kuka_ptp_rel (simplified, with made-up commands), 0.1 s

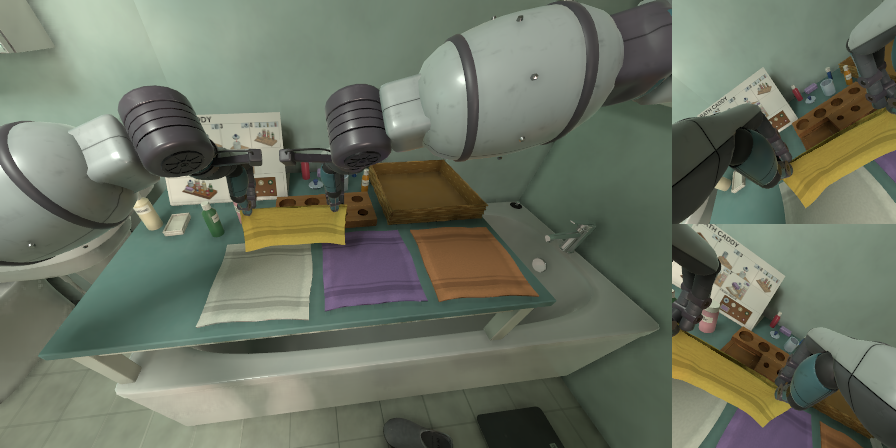R joints -33 142 67 124 59 -72 94, 694 -50 198, 9 0 -100, 100 -1 9, 0, tips 22 46 154, 29 64 155, 7 61 154. L joints 103 51 -63 126 49 -91 65, 695 146 200, 9 0 -100, -100 1 -9, 0, tips 21 -46 153, 28 -65 155, 6 -64 154. Torso joints 369. Base. Head -6 41. Camera 240 -10 526, 75 -7 -66, -10 -100 0

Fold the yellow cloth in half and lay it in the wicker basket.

R: PTP_REL {A1 -0.03, A2 0.12, A3 0.00, A4 -0.09, A5 0.03, A6 -0.02, A7 0.00}
L: PTP_REL {A1 -0.05, A2 0.08, A3 0.02, A4 -0.05, A5 0.02, A6 0.12, A7 -0.06}
SET_base({forward 0.6, left -3.6, turn_left 0.00})
